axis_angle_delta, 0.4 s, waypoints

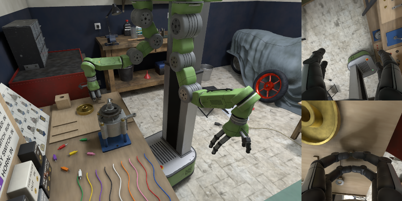R 448 -241 23, 0 0 -100, 0 -100 0, 6, tips 19 -12 131, 18 10 131, -18 5 130, -18 -7 130. L 114 573 70, 0 0 -100, 85 -53 0, 126, tips 18 74 147, 18 -74 147, -18 -74 147, -18 74 147. Base. Camera 693 832 645, -47 -71 -52, -83 55 -1

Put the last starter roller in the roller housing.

right position: 0.0 0.0 2.0; rotation: -0.72 0.38 -0.59 0.1; gripper: 0.0; thumb: 0.0 0.8 -0.5; index: 0.0 -1.3 -0.8; middle: 0.0 -1.1 -0.6; ring: 0.0 1.1 -0.6
left position: 0.0 0.0 0.0
base: 0.0 0.0 0.0
